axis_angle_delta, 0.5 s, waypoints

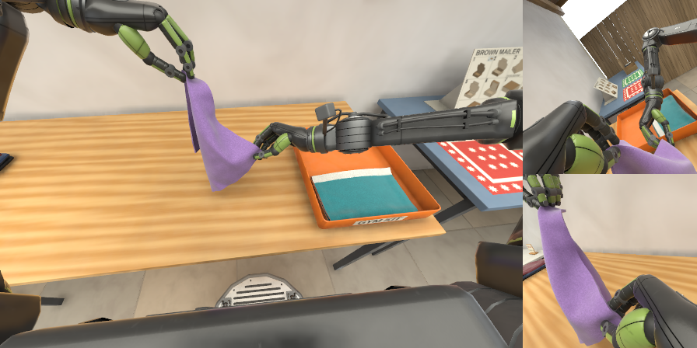R 412 -22 202, -21 78 -59, 94 32 9, 0, tips 16 44 122, 21 57 125, 4 56 125, -12 52 122, -28 54 109. L 464 110 381, 0 -44 -90, -15 89 -43, 0, tips 17 -43 123, 21 -59 126, 4 -55 124, -13 -51 121, -27 -52 109. Base. Head -5 52. Camera 98 -7 525, 61 -5 -79, -9 -100 0

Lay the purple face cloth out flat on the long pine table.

right position: 1.5 -4.1 5.1; rotation: -0.74 -0.46 -0.48 24.7; thumb: 0.2 1.2 -0.5; index: 0.0 -1.0 -0.4; middle: 0.0 -0.3 -0.1; ring: 0.0 0.0 0.0; little: 0.0 0.0 0.0
left position: -0.5 2.6 -1.6; rotation: 0.06 0.02 1.00 34.4; thumb: 0.0 -1.4 -0.5; index: -0.1 1.4 -0.5; middle: 0.1 0.3 -0.1; ring: 0.0 0.0 0.0; little: 0.0 0.0 0.0
base: 0.0 0.0 0.0
